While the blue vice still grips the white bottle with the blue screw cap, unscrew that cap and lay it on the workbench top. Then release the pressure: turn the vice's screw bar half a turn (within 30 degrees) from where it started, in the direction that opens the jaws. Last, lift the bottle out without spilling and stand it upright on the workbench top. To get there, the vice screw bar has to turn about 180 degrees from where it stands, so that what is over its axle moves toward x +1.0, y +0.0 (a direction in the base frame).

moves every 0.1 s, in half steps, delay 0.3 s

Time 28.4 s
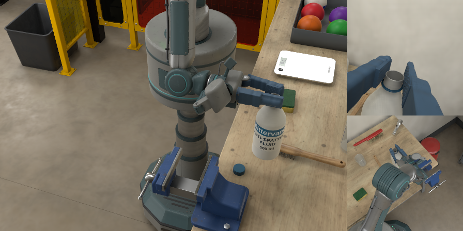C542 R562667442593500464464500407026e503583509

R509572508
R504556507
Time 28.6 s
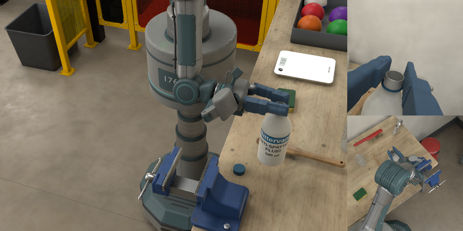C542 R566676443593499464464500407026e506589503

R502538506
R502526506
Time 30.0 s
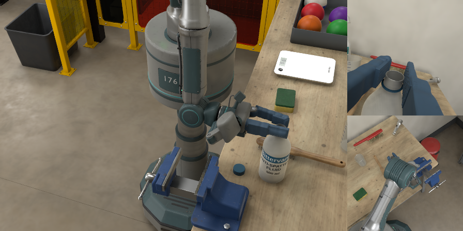C542 R568692443593500464464501407026e507602494

hold
R499498504498500501524
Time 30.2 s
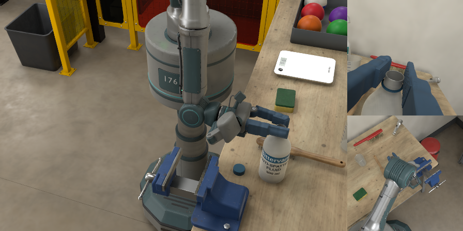C542 R568692443593500464464500407026e507602494

hold
R499498502
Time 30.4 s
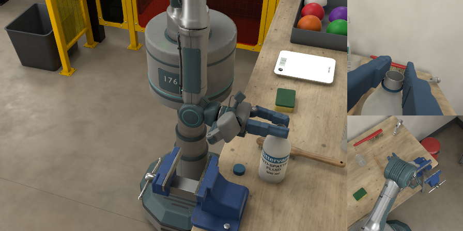C542 R568692443593500464464500407026e507602494

hold
R496494501
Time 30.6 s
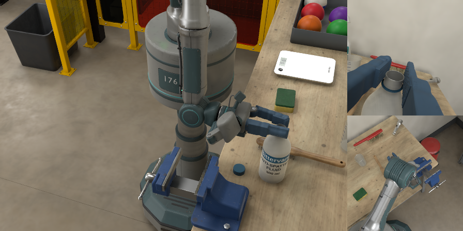C542 R568692444593500464464500407040e507602494

R488486502
R476474503
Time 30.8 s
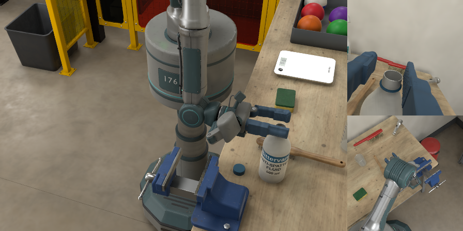C542 R568693444593500464464500407050e507602494

R457454511
R441438518
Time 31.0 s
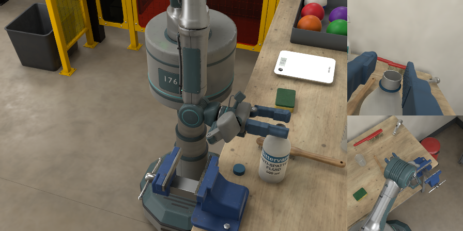C542 R567692443593500464464500407050e507601494

R433428522
R438432523
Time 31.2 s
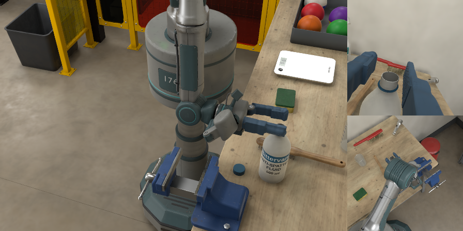C542 R563688444593500464464500407050e504598497

R453448518
R472466512
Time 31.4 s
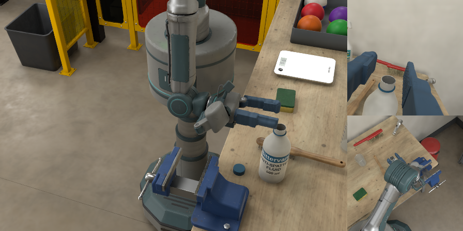C542 R556681446593500464464500407050e499592501

R487484506
hold
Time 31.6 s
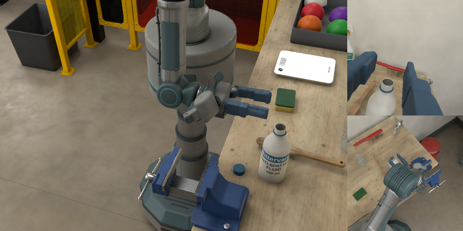C542 R551675448593500464464499407050e496587506

hold
hold
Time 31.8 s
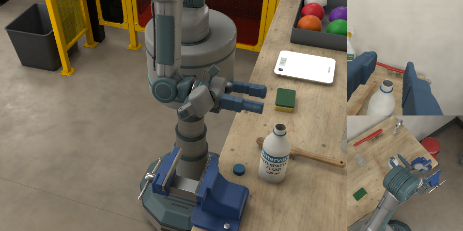C542 R549674449593500464464500407050e495586507

hold
hold
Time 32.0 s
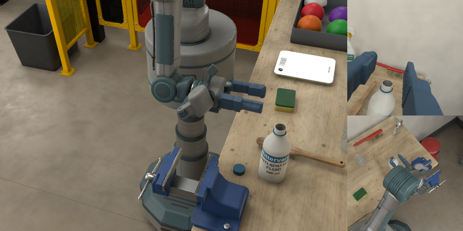C542 R549674448593500464464500407050e495586507

R499496504
R497496505
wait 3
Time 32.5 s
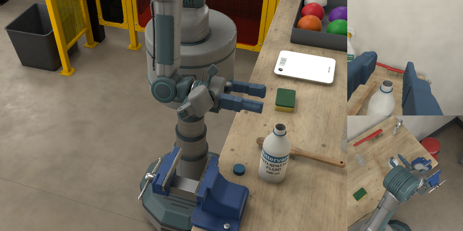C542 R549674449593500464464500407050e494586507

hold
hold
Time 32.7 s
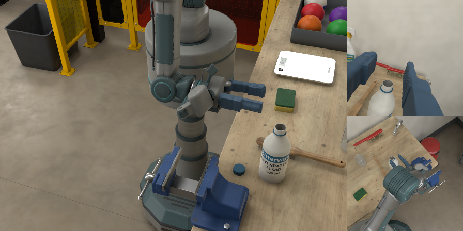C542 R549674449593500464464500407050e494586507

hold
hold
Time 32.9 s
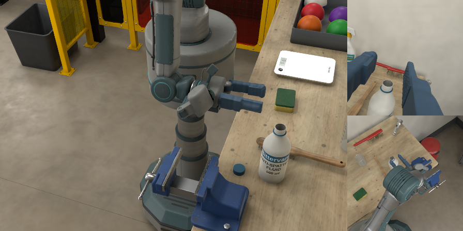C542 R549674449593500464464500407050e494586507

hold
hold
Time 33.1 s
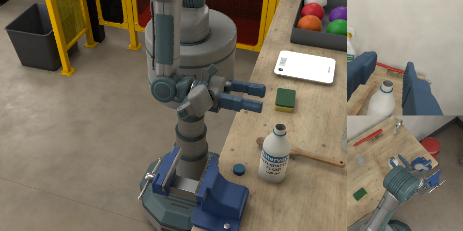C542 R549674449593500464464500407050e494586507

hold
hold
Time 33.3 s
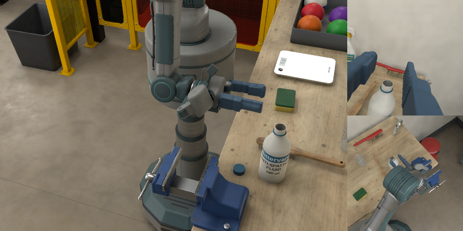C542 R549674449593500464464500407050e494586507

done
